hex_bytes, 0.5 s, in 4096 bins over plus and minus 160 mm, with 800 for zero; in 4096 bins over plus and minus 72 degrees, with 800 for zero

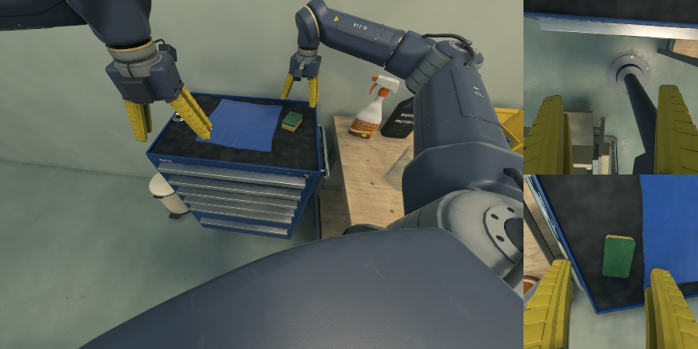R 145 385 638, 1 100 -1, -87 1 49, 95. L -193 270 307, 0 100 0, 100 0 3, 110. Camera 1475, 0 81 59, 100 0 0

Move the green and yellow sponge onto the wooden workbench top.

75D878A558008008002337FF7FF800800800800000
